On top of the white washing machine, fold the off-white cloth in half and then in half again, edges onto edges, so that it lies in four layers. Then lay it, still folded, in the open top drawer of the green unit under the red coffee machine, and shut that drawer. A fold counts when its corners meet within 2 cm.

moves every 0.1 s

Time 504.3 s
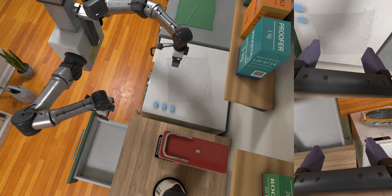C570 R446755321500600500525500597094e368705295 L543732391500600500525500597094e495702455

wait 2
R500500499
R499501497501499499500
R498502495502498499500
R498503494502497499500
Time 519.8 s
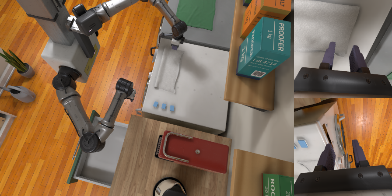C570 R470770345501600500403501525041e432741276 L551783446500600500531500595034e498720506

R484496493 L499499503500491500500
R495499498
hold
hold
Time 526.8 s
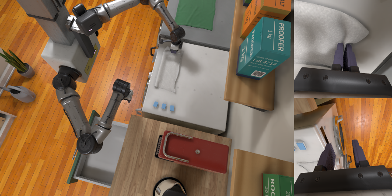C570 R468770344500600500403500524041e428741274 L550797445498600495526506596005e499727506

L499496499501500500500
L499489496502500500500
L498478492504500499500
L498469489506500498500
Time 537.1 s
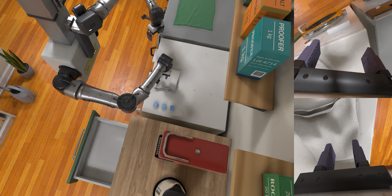C570 R527785390500600500404500527041e474746329 L515770461500600500576500565094e479720534

hold
R503506500
R505512499
R506518499501500500500
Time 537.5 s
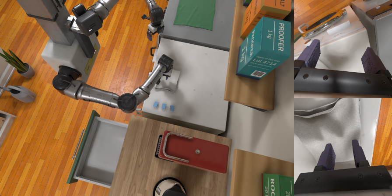C570 R528788390500600500404500527041e474747329 L515770461500600500576500565094e479720534

R505520499
R503519500
R501515500
R500511500
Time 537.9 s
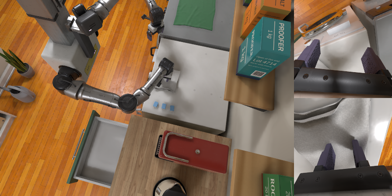C570 R530795389500600501404500527041e474752330 L515770461500600500576500565094e479720534

R500507500
R500503500
R500503500500500500490
L500500500
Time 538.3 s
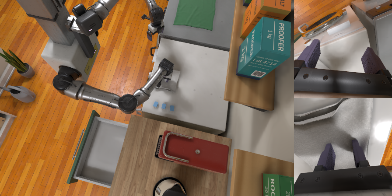C570 R530797389500600501404500527041e474752330 L516770461500600500576500565094e479720534

hold
hold
hold
hold
R499503500500500500490
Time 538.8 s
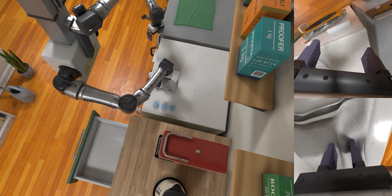C570 R530797389500600501404500527031e474752330 L516770461500600500576500565094e479720534

hold
hold
hold
R499503500500500500490
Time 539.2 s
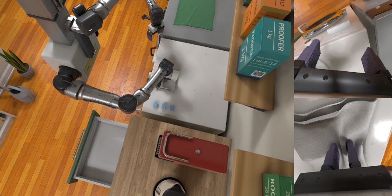C570 R530796389500600501404500527022e474752330 L516770461500600500576500565094e479720534

R499503500500500500490
hold
hold
R499503500500500501494
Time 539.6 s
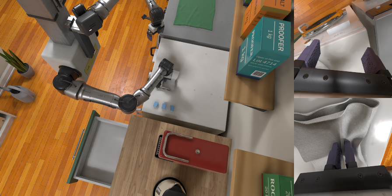C570 R530796389501600501404501527013e474752330 L516770461500600500576500565094e479720534

R499503500500500501494
R498504501
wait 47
R498503501
R499498500
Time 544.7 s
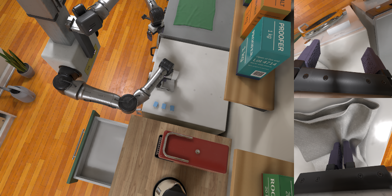C570 R530796389500600500404500527008e474752330 L516770461500600500576500565094e479720534

R502492500
R506482499e502486503
R509472498
R511466496
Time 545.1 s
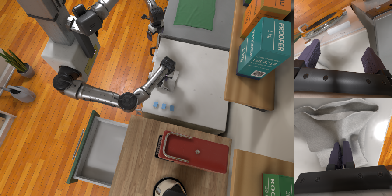C570 R532791389500600501404500527007e474747331 L515770461500600500576500565094e479720534

R512465496
R510471497
R507480498
R504490499
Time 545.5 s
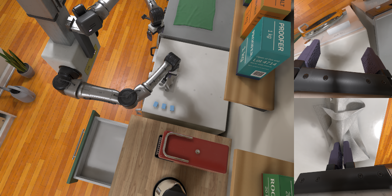C570 R537777387500600501404500527007e475741334 L516770461500600500576500565094e479720534

hold
hold
hold
hold
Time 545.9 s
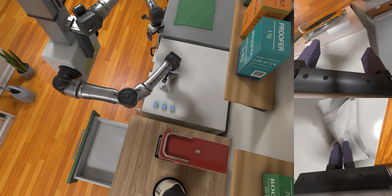C570 R537776387500600501404500527007e475740334 L516770461500600500576500565094e479720534

hold
hold
hold
hold
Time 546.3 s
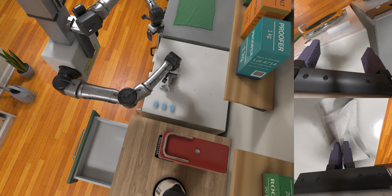C570 R537776387500600501404500527007e475740334 L516770461500600500576500565094e479720534

hold
hold
hold
hold
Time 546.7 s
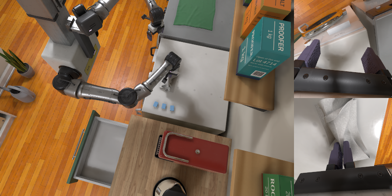C570 R537776387500600501404500527007e475740334 L516770461500600500576500565094e479720534

hold
hold
R505498499
R510496497
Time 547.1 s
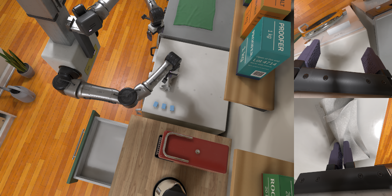C570 R538776387500600501404500527007e475740335 L515770461500600500576500565094e479720534

R518495496
R524497494
R524502494
R520507495
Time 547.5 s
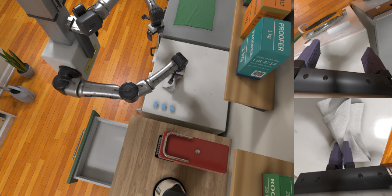C570 R547775385500600501404499527007e477739343 L516770461500600500576500565094e479720534

R512509497
R505509499
hold
hold
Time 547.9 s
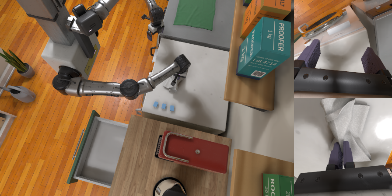C570 R550778384500600501404499527007e478740347 L516770461500600500576500565094e479720534

hold
hold
hold
hold
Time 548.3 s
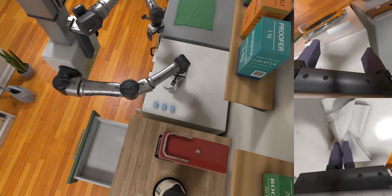C570 R550778384500600501404500527007e478740347 L516770461500600500576500565094e479720534

hold
hold
hold
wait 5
R501495500500503500500
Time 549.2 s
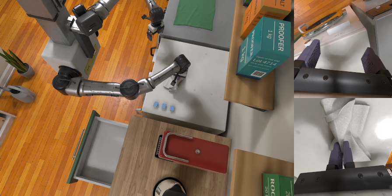C570 R550778384500600501404500527007e478740347 L516770461500600500576500565094e479720534

R502489500500506500500
R503482500499508500500
R504478499499511500500
R504479499500510499500
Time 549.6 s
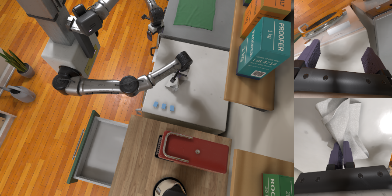C570 R551771384500600500408500539007e478736350 L516770461500600500576500565094e479720534

R502486499500506500500
R501493500499503500500
hold
R500500500
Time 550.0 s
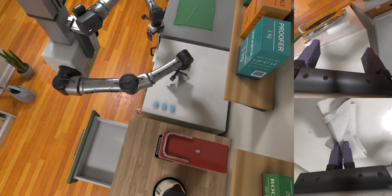C570 R552767383500600499411501545007e478733352 L516770461500600500576500565094e479720534

hold
hold
hold
hold
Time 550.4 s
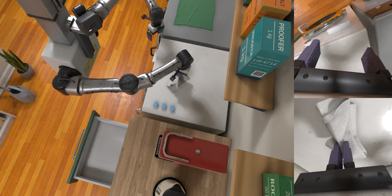C570 R552767383500600499410501545007e478733352 L516770461500600500576500565094e479720534

hold
hold
hold
hold
hold
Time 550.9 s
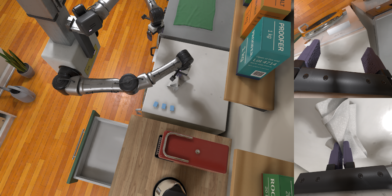C570 R552767383500600499410501545007e478733352 L516770461500600500576500565094e479720534

hold
R502500499499500498500
R503501497498500494500e500497488
R505502495496500490500
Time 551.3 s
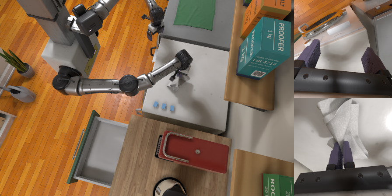C570 R553767383507600497411507545007e477733350 L516770461500600500576500565094e479720534

R507502493494500487500
R508502494493500486500
R508502494493500486500
R507501495495500489500
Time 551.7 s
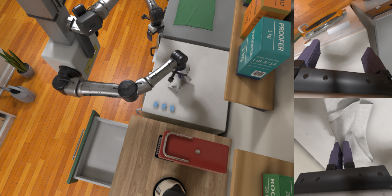C570 R556768380524596488414527543007e476733342 L516770461500600500576500565094e479720534

R504501496497500493500
R502500499498500496500
hold
hold
hold
